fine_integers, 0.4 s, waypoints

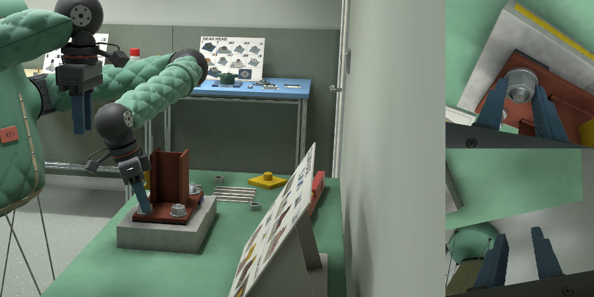R 659 -520 335, 0 0 -100, 14 -99 0, 28. L 669 -259 96, 29 13 -95, -45 90 -1, 30. Camera 1267 -1611 602, -28 93 -24, 96 29 2
65862,-51996,33501,-31323,-2247,17,2795,66860,-25942,9568,-6473,27460,925,2960

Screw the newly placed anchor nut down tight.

65842,-52018,33558,-31325,-2394,44,2795,66844,-25929,9621,-5935,27577,859,2580
